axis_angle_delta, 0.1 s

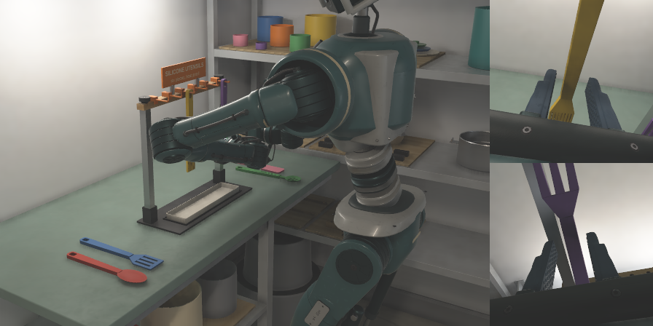R 480 -141 215, 100 3 0, -3 100 -1, 36. L 477 36 216, 100 -9 1, -9 -100 0, 36. Base. Camera -462 1265 694, 50 -80 -33, -84 -54 0

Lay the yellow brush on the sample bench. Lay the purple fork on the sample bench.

right position: 1.1 0.0 0.0; rotation: 0.11 0.92 0.39 0.1
left position: 1.3 -0.1 0.0; rotation: -0.09 0.90 -0.42 0.1
base: 0.0 0.0 0.0
